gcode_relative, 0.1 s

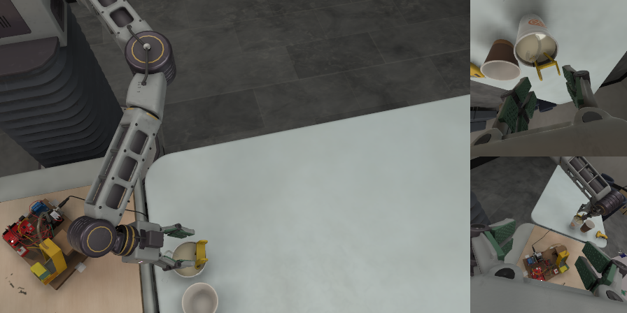R 509 -44 363, -3 81 -59, 100 7 4, 112. L 732 396 165, 9 67 -74, -99 16 2, 61. Camera 945 478 1010, -45 10 -89, 22 98 0

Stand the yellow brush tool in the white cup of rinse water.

T2 G91 G1 X-2.2 Y-8.3 Z16.1
